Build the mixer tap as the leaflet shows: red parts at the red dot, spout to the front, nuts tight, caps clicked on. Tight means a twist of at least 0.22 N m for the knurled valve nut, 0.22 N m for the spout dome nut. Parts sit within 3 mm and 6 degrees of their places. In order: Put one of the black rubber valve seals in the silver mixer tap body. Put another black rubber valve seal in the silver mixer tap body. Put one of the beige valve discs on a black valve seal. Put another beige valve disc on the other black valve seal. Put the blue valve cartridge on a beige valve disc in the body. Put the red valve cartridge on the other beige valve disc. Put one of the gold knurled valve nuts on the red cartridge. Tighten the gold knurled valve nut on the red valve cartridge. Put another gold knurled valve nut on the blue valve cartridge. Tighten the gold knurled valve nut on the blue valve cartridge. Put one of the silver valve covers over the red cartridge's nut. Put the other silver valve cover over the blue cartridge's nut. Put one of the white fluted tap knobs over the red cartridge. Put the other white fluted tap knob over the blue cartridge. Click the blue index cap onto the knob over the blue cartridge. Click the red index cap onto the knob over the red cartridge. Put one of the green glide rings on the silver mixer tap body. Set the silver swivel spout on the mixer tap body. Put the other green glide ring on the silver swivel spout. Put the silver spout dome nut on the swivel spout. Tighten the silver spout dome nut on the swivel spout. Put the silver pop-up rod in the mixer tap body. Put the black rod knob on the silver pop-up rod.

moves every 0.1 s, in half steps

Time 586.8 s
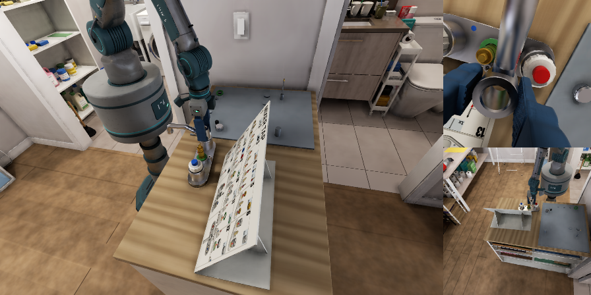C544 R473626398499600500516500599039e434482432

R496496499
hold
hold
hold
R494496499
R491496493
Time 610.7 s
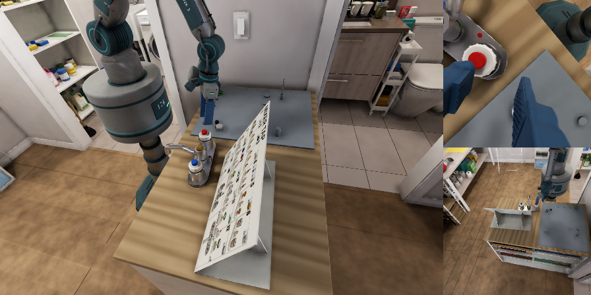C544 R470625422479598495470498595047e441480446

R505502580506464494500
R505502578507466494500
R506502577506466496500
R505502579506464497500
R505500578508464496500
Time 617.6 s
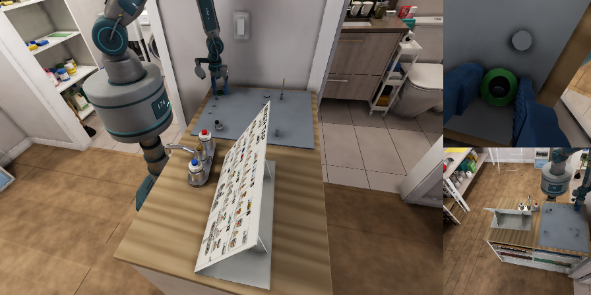C544 R478653509493600501401493511039e459496500

hold
R498498498500500500495
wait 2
R498494500
R498490500
R498486498
R498484498
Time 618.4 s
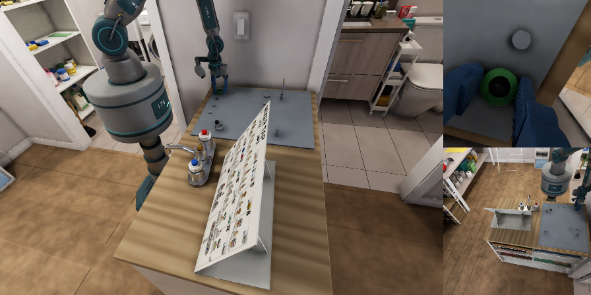C544 R478651509493600500401493511038e458495500

R498484498
R498484500
R498486500
R498490498
R498494498
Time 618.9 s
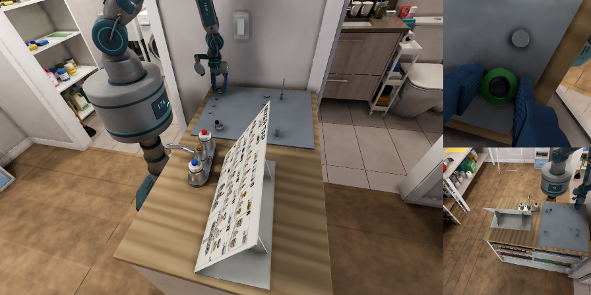C544 R478648509493600501401493511038e456493499

hold
hold
R498496498502500500500
R496492496
R495486492
R495482488
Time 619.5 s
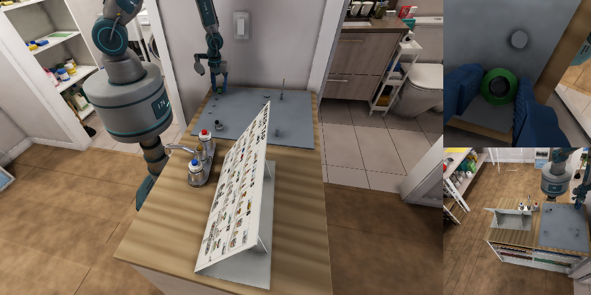C544 R478647508493600501401493511038e456492498

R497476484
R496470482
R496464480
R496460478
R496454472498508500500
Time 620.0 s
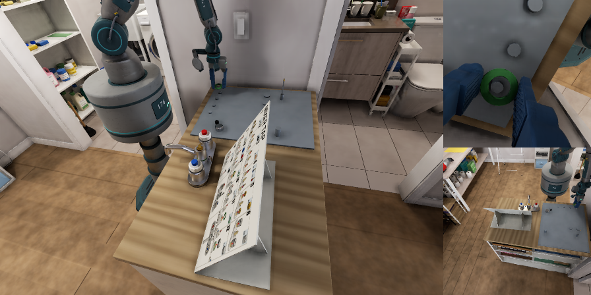C544 R478640504493600502401493511038e451485494

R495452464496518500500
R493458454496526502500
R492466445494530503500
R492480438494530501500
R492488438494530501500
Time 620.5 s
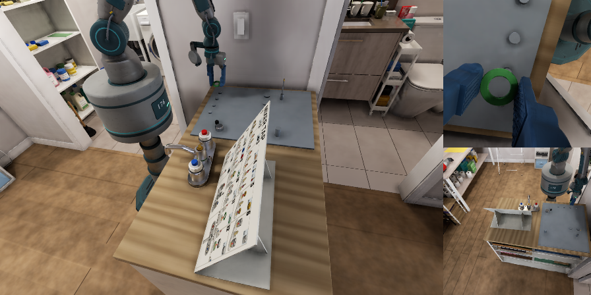C544 R476630491492600500406493533039e444478485

R492494435494530502500
R492496435494530502500
R493496435495530502500
R492494437495530503500
R492494435495530503500
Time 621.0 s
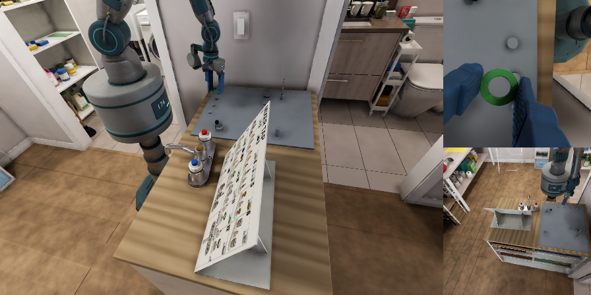C544 R475629475490599499419492558038e444477475

R490496435495532503500
R491496434495530504500
R493496436495530504500
R492494436496530504500
R491494437496530504500
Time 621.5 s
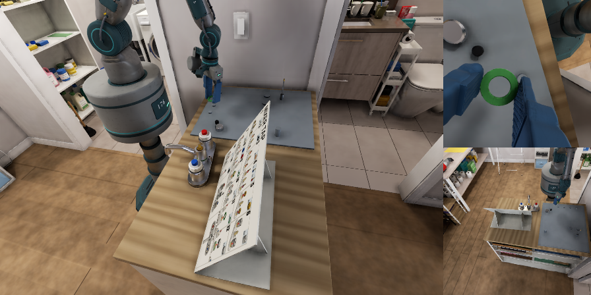C544 R473628458486599499439492579038e444478465

R493496437496530505500
R493496437496530505500
R494496438497530505500
R493496438497530505500
R491496439497530505500
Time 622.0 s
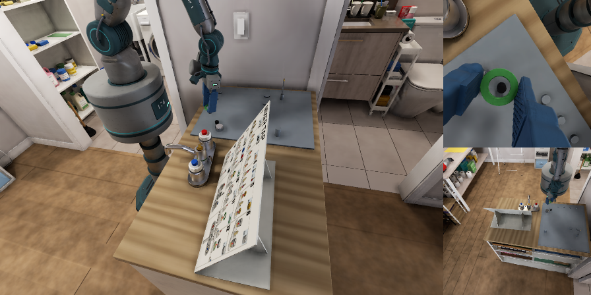C544 R472628441481598502463491593038e443479454

R492496439498530505500
R494494440498530506500
R493494437497530503500
R494494436497530503500
R492496439499530506500
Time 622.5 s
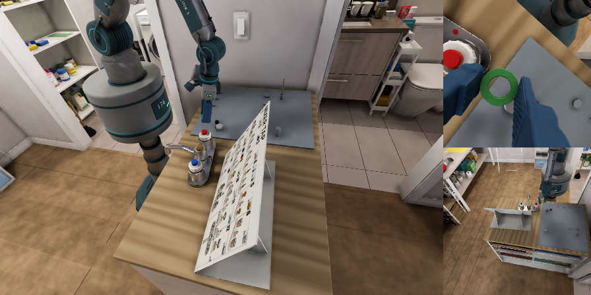C544 R470627424479597506491491599038e442482443

R493496440499530506500
R494496439500530504500
R492494440500528504500
R493494440498522504500
R494496440498512502500
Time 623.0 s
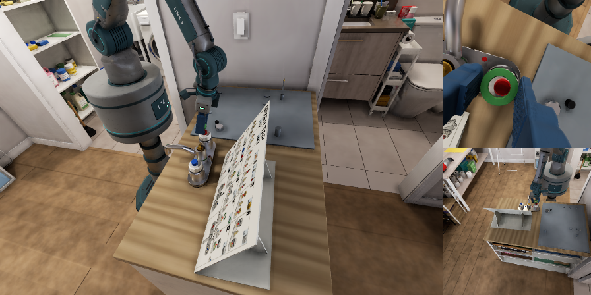C544 R469626408476596513517491598038e440486432

R494496442
R494498448
R494500454
R496508464
R495514474
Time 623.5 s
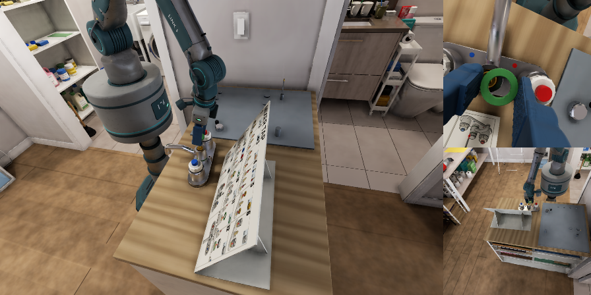C544 R468627395476596513519491598038e439490425

R496516484
R497514490
R497510494
R498506498
hold
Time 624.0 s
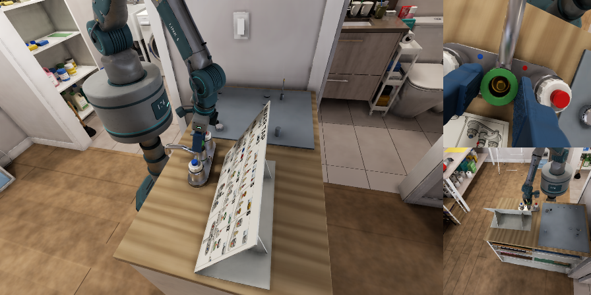C544 R467631391476596513518492598038e440493422

hold
hold
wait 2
R501496506
hold
hold
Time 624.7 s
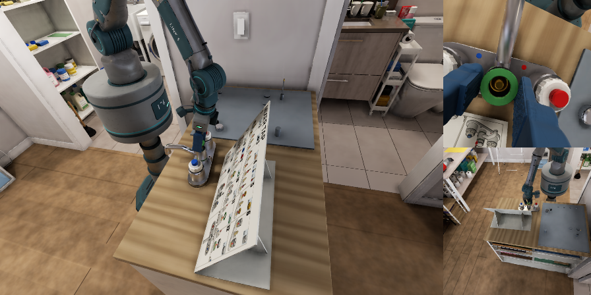C544 R468631391476596513518492598038e440493422

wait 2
R498500502
R498502502
R498506502
R500508502
R498508502
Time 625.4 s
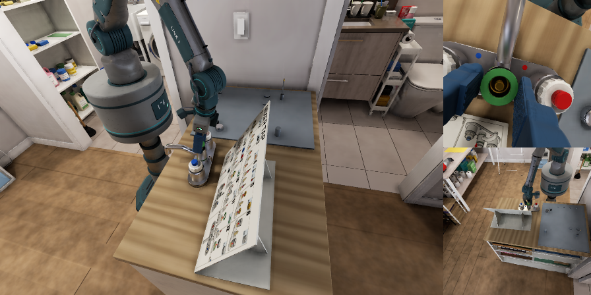C544 R468633391476596513518492598038e441494422

R498506502
R498506502
R498504502
R498502502
R498502502
